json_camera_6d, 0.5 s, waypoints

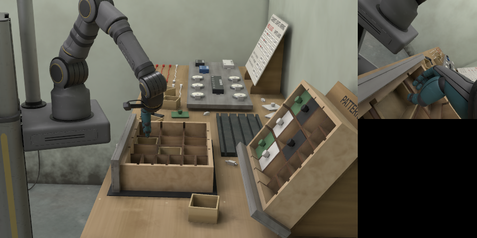R -101 41 1509, 0 93 36, -15 -36 92, 20, tips 13 23 105, 18 55 105, 4 55 105. Base. Camera 593, 1 -95 -32
{"arm": {"position": [-0.101, 0.041, 1.509], "rotation": [-0.989, 0.056, -0.139, -0.150, -0.360, 0.921], "gripper": 0.020, "thumb": [0.013, 0.023, 0.105], "index": [0.018, 0.055, 0.105], "middle": [0.004, 0.055, 0.105]}, "base": [0.000, 0.000, 0.000]}

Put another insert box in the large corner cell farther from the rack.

{"arm": {"position": [-0.101, 0.011, 1.501], "rotation": [-0.986, 0.055, -0.157, -0.166, -0.362, 0.917], "gripper": 0.020, "thumb": [0.013, 0.023, 0.105], "index": [0.018, 0.056, 0.105], "middle": [0.003, 0.055, 0.105]}, "base": [0.000, 0.000, 0.000]}
